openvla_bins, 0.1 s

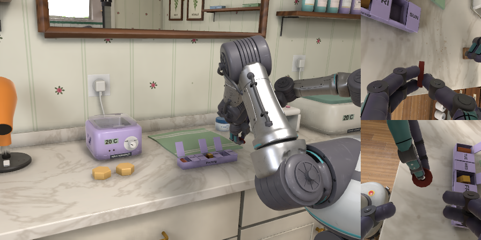R 215 32 1023, -66 73 -19, -60 -35 71, 38, tips 0 -26 84, 8 23 85, -8 23 85. L 179 54 1002, 26 54 80, 71 -66 22, 0, tips 0 5 96, 8 -6 97, -8 -6 97. Camera 1224, 3 -96 -27

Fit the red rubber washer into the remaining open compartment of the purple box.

142 124 131 128 128 128 126 128 128 128 128 128 128 128 128 128 125 128 137 121 121 153 0 128 128 128 128 128 128 128 128 128
